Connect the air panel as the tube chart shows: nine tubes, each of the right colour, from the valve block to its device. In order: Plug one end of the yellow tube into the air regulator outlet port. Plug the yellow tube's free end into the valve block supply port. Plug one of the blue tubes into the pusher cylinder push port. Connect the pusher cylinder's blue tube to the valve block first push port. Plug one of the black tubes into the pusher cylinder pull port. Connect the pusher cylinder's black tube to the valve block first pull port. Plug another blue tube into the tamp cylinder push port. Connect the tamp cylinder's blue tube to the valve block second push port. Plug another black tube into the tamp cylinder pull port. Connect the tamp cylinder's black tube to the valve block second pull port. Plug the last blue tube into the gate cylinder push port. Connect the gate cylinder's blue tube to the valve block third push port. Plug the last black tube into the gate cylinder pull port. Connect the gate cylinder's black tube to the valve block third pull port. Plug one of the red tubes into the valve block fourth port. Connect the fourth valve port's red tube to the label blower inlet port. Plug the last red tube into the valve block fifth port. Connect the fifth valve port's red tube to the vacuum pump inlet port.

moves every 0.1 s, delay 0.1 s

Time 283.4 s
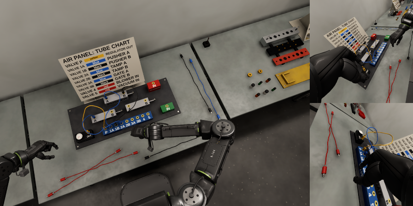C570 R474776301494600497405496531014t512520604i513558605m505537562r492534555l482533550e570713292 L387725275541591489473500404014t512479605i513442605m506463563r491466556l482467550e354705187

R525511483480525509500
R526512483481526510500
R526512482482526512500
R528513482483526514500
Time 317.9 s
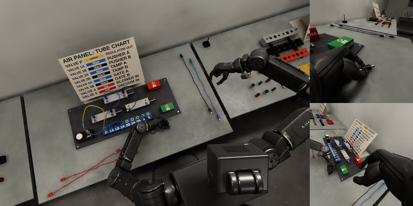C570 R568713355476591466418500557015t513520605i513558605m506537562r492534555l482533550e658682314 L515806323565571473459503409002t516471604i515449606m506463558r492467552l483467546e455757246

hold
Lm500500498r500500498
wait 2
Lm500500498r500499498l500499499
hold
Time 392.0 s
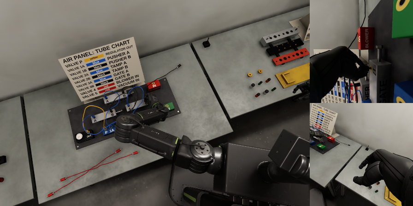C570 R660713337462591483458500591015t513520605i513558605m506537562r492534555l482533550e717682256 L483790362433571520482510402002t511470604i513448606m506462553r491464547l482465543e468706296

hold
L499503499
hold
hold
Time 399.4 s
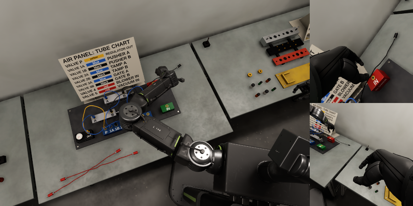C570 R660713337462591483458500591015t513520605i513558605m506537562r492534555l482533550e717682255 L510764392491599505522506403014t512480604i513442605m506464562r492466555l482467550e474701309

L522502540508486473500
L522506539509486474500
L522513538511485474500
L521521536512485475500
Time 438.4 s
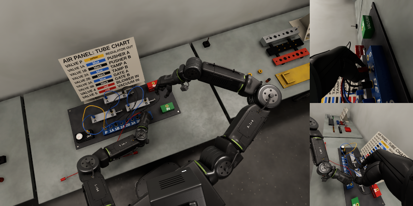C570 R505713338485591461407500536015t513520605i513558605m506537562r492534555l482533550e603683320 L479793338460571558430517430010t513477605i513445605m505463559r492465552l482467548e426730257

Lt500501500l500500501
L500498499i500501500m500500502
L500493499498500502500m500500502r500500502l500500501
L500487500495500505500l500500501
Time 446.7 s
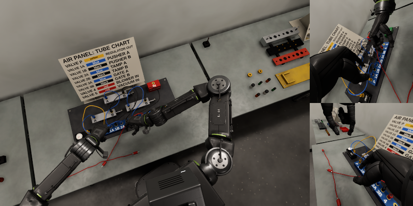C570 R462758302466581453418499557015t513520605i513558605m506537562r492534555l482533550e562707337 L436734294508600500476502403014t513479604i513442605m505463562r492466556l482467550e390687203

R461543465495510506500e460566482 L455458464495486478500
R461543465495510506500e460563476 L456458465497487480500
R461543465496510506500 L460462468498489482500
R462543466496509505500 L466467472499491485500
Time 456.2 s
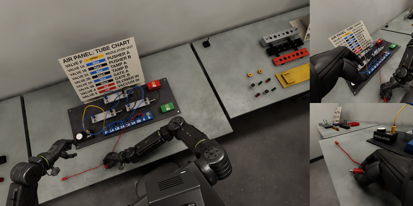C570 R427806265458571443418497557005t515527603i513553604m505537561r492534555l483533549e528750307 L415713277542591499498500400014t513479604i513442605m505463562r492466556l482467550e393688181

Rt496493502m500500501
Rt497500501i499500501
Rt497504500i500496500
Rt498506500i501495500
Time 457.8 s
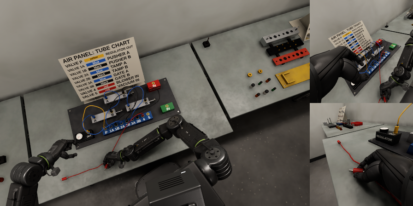C570 R427806265460571442416497554002t516530605i516552606m505537556r492534551l482533546e527748309 L415713277542591499498500400014t513479604i513442605m505463562r492466556l482467550e393688180

Rm500500498r500500498l500500498
R501498500
R505486504500498500500
R509470508500495500500m500501498r500501498l500501499e500473527
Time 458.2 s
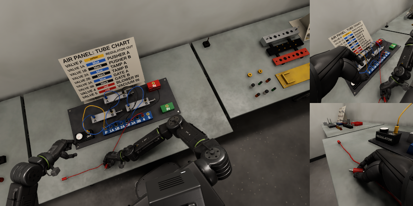C570 R427806265460571442416497554002t516529605i516552606m505537554r492534549l482533544e527748309 L415713276542591499498500400014t513479604i513442605m505463562r492466556l482467550e393688180

R515452514500488501500t499515495i500484494e498450543
R519443517500481500500t500517494i500482493e494430550
R525439519500474500500r500501499l500501499e492414549
R530439521500470500500
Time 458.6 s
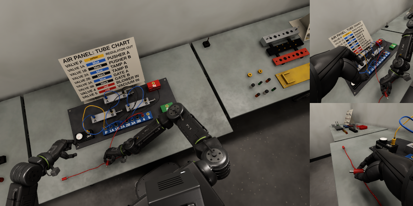C570 R432791270468571437409496542003t513529605i515551606m505538553r492535548l482534543e527736320 L415713277542591499498500400014t513479604i513442605m505463562r492466556l482467550e393688180

R536443522500468500500
R542447523499467499500
R546451523499466499500
R548453523500465499500e503426504
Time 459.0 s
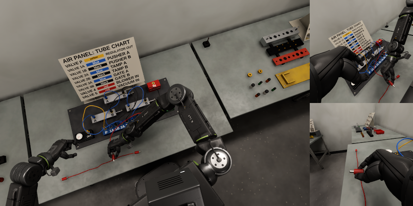C570 R446771277495571430400496503003t513529605i514551606m505538552r492535547l482535542e526699333 L415713276542591499498500400014t513479604i513442605m505463562r492466556l482467550e393689180

R549454523500464499500
R549456523500464499500e510452499
R550459527500465499500e516469501
R551463531500466499500e524486505
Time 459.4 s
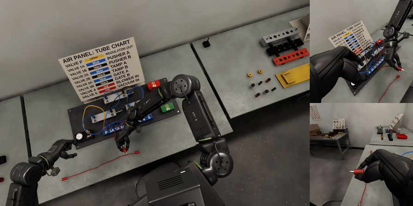C570 R463756285522571433406495465003t513529605i514551606m505538552r492535547l482535542e531681334 L415713276542591499498500400014t513479604i513442605m505463562r492466556l482467550e393688180

R551471538500467499500e527502508
R551478544501468499500e523506507
R550485549503471501500
R549489551507475505500
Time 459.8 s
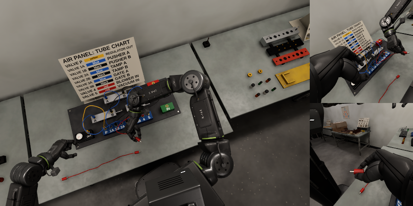C570 R480748299543572446424496435003t512529605i514551606m505538552r492535547l482535542e540681336 L415713277542591499498500400014t513479604i513442605m505463562r492466556l482467550e393688180

R549490552511483510500
R550490552514491514500 L502499499
R552490552516497517500
R552491552518499519500
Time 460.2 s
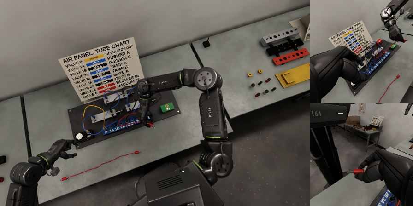C570 R496745317538584463435496424003t512529605i514551606m505538552r492535547l482535542e556677337 L415713276543591499498500400014t513479604i513442605m505463562r492466556l482467550e393689180

R550492554519500520500
R544495556520500521500
R534500560520500522500e553513488
R523505563521500523500e539519491
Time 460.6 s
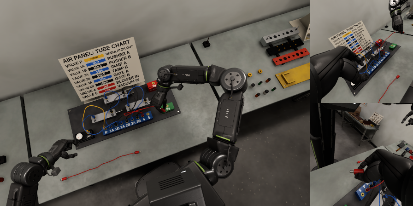C570 R509744333519596480435497424003t512529605i514551606m505538552r492535547l482535542e574676334 L415713277542591499498500400014t513479604i513442605m505463562r492466556l482467550e393689180

R510511565522500523500e522520496
R500516566522500523500e508517500
R493518565522500523500
R491519565522501523500
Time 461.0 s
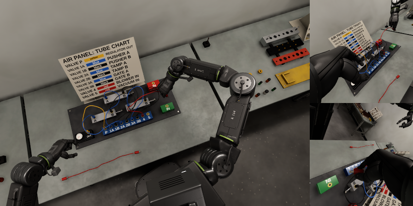C570 R511749358489599506436498424003t512529605i514551606m505538552r492535547l482535542e583683332 L415713277542591499498500400014t513479604i513442605m505463562r492466556l482467550e393689180

R490520565521501523500
R490524563521501523500
R487532558520501522500
R483541549520501521500
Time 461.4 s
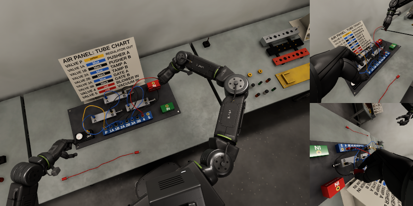C570 R506756380465589528436498423003t512529605i514551606m505538552r492535547l482535542e579692334 L415713277542591499498500400014t513479604i513442605m505463562r492466556l482467550e393689180

R481548534518501519500
R480552520516501516500
R482549509512501512500
R484543503509501509500
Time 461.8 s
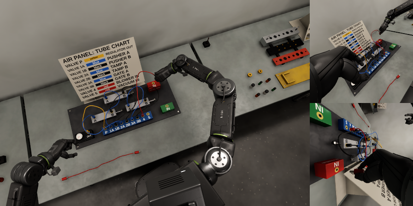C570 R499772390449575542436499424003t512529605i514551606m505538552r492535547l482535542e572706335 L415713277542591499498500400014t513479604i513442605m505463562r492466556l482467550e393689180

R487534500
R490526499
R494516499
Rt501513495i501486495r499501500
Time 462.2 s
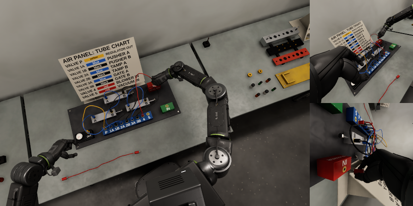C570 R495781391446571545435500424003t512529605i514551606m505538552r492535547l482535542e568713335 L415713277542591499498500400014t513479604i513442605m505463562r492466556l482467550e393689180

Rt501509497i501490497
Ri501490497m500500501r500500501l500500501
Rt501510497m500500502
hold
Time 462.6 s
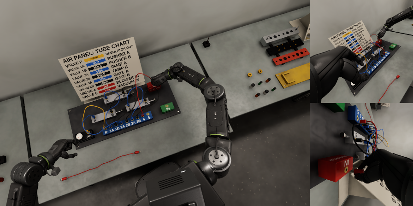C570 R495782391446571546435500424004t513528605i513551606m505538553r492536548l482535543e567715335 L415713277542591499498500400014t513479604i513442605m505463562r492466556l482467550e393689180

R501500499499502503500
R501500500497506507500
R502501500494510512500
R502501500493512514500
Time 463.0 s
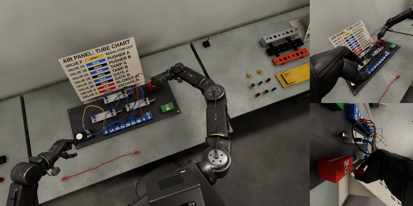C570 R495782391444569547431494428004t513528605i513551606m505538554r492535548l482535543e568716334 L415713277542591499498500400014t513479604i513442605m505463562r492466556l482467550e393689180

R502502499493512515500t500511497i501489497l501500501
R501502499494512515500
R501501499495510512500
hold
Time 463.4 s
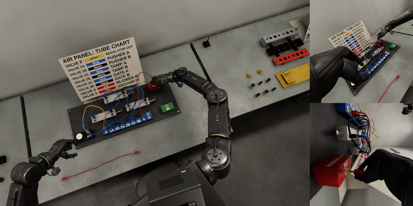C570 R495783391440563549425476439004t512528605i513551606m505538554r492535548l482535544e571722331 L415713277542591499498500400014t513479604i513442605m505463562r492466556l482467550e393689180

Ri502490497
hold
hold
hold
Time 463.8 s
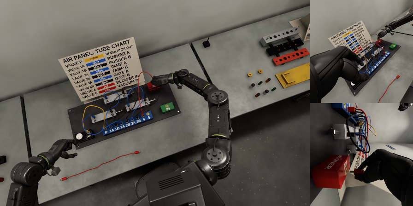C570 R495783391440562550424474441004t512528605i514551606m505538554r492535548l482535544e572723331 L415713277542591499498500400014t513479604i513442605m505463562r492466556l482467550e393689180

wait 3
R500501498499500501500
R500503498498500501500
R501504498
R501505499499500501500
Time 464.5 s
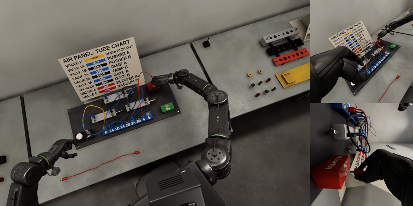C570 R495784391439562549424472441004t512528605i514551606m505538554r492535548l482535544e571723331 L415713277542591499498500400014t513479604i513442605m505463562r492466556l482467550e393689180

R501505499
R500505499
R501504499
R500503499
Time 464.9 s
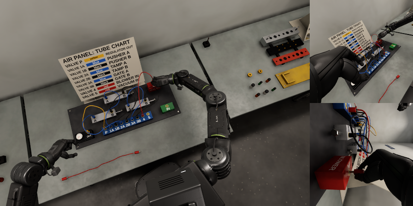C570 R495786391439562549424472441004t512528605i514551606m505538554r492535548l482535544e570725330 L415713277542591499498500400014t513479604i513442605m505463562r492466556l482467550e393689180

hold
hold
Rt503512497i501488496
Rt504513496i502487495m500500499l500500499
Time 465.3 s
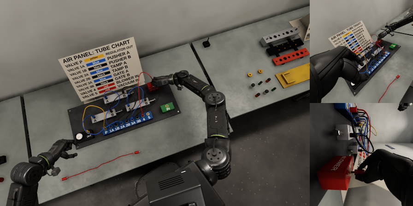C570 R495786391438562549424472441004t510529605i514551606m505538554r492535548l482535544e569725330 L415713277542591499498500400014t513479604i513442605m505463562r492466556l482467550e393689180

R501500499t504515495i502485495
Rt504517494i502484494r499501499
Rt504518494i502483494m500500499
Rt505518494i503482493
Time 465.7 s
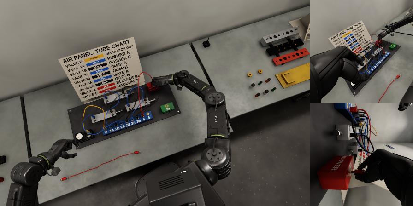C570 R495787391439562549424472441003t510529605i513551606m505538553r491536548l482535543e569725330 L415713277542591499498500400014t513479604i513442605m505463562r492466556l482467550e393689180

hold
hold
R499500499
hold
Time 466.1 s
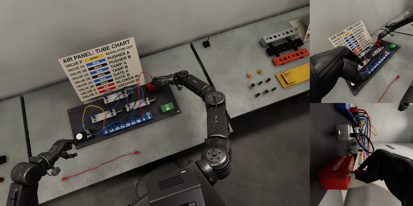C570 R495786391439562549424472441003t510529605i513551606m505538553r491536547l482535543e569725330 L415713277542591499498500400014t513479604i513442605m505463562r492466556l482467550e393689180

R499501499
R500501499
R500501499
hold
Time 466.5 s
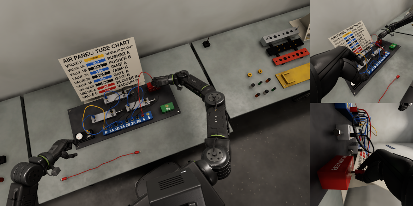C570 R495787391439562549424472441003t510529605i513551606m505538553r491536547l482535543e569726330 L415713277542591499498500400014t513479604i513442605m505463562r492466556l482467550e393689180

hold
R501502499
R501503499
R501504499
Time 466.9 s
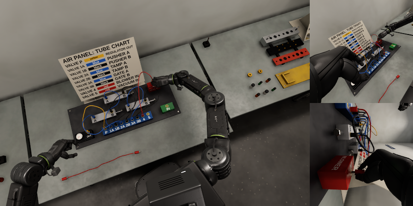C570 R495787391439562549424472441003t510529605i513551606m505538553r491536547l482535543e569726330 L415713277542591499498500400014t513479604i513442605m505463562r492466556l482467550e393689180

Rt507518494
R501503499
hold
R501502499
